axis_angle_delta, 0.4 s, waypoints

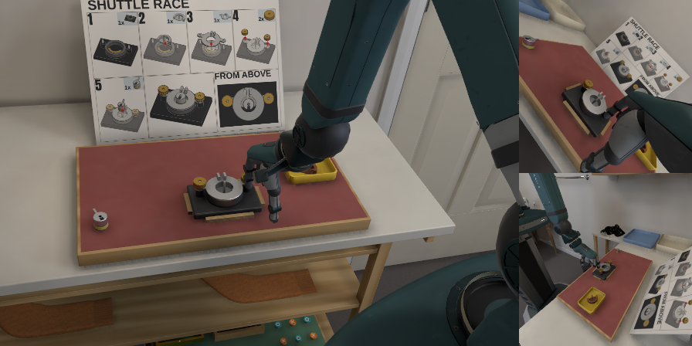R 527 -32 77, 0 0 -100, 100 -10 0, 55, tips 15 -3 125, 17 90 127, 7 44 74. Base. Camera -46 398 689, 63 -47 -62, -53 -84 9

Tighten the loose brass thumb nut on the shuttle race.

position: 1.0 0.7 0.0; rotation: -0.01 0.01 1.00 0.6; gripper: 6.1; thumb: 0.0 0.0 0.0; index: -0.1 1.3 -0.3; middle: 0.0 0.0 -0.1
base: 0.0 0.0 0.0
